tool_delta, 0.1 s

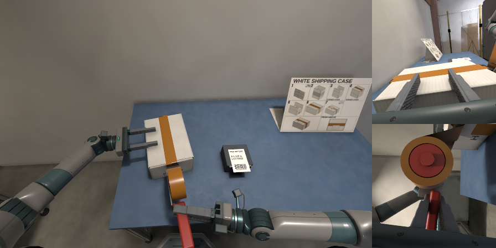R -28 600 130, -99 5 15, 3 99 -13, 22. L -149 629 451, 98 2 22, 22 0 -98, 70. Base. Head 0 50. Camera 1545, 0 77 64, 100 0 0

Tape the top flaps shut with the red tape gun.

R504500502501500498478 L492500500500499499500 B500500500
